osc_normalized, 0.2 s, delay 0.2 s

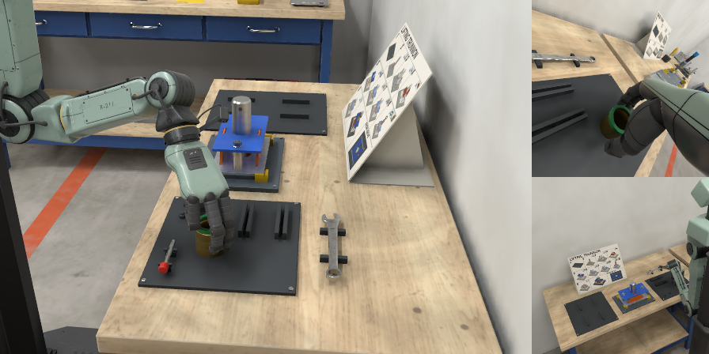R 458 -160 900, 1 -2 -100, 52 -85 2, 75, tips 20 9 149, 30 103 150, 8 104 150, -13 49 80. Base. Camera 643 -1076 1512, -8 88 -47, 100 10 1

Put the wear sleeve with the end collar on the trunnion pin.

[0.000, 0.000, -0.003, 0.000, 0.000, 0.000, -0.14, -0.001, 0.031, 0.000, 0.000, -0.026, 0.000, 0.000, -0.028, 0.001, 0.000, 0.000, 0.000, 0.000, 0.000, 0.000]
